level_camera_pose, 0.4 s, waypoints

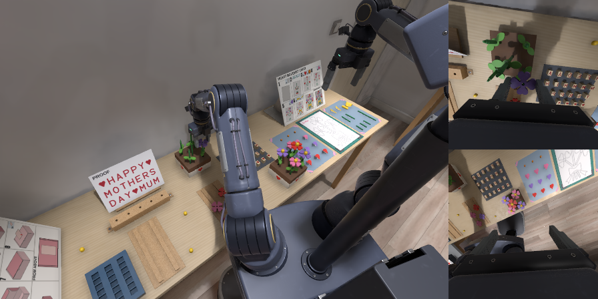R 419 402 710, 0 100 0, 95 0 30, 110. L -68 753 758, 0 100 0, 78 0 63, 52. Base. Camera 924, 3 73 69, 100 -4 0
R605601428500600500595500530110 L483688440500600500578500563052 B500500500

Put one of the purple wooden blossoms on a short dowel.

L483690440500600500578500563046
